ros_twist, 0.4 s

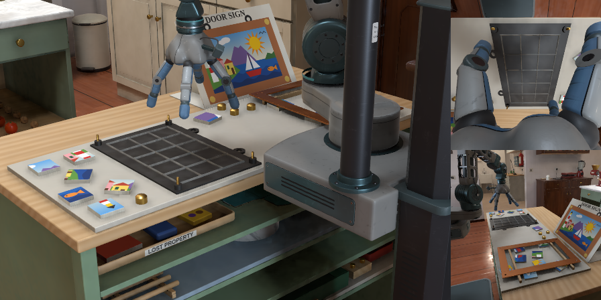R 427 150 960, 0 0 -100, 71 71 0, 160, tips 0 -93 158, 123 0 138, 0 93 158, -124 0 138. Base. Camera -838 1086 1493, 72 -58 -38, -64 -77 -2

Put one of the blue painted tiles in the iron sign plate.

twist: {linear: {x: 0.021, y: 0.051, z: -0.023}, angular: {x: 0.00, y: 0.00, z: 0.36}}
gripper: {position: 0.143}
thumb: {thumb_x: 0.000, thumb_y: 0.033, thumb_z: 0.000}
index: {index_x: 0.000, index_y: 0.000, index_z: 0.000}
middle: {middle_x: 0.000, middle_y: -0.030, middle_z: 0.000}
ring: {ring_x: 0.000, ring_y: 0.000, ring_z: 0.000}
cmd_vel: {linear: {x: 0.000, y: 0.000}, angular: {z: 0.000}}
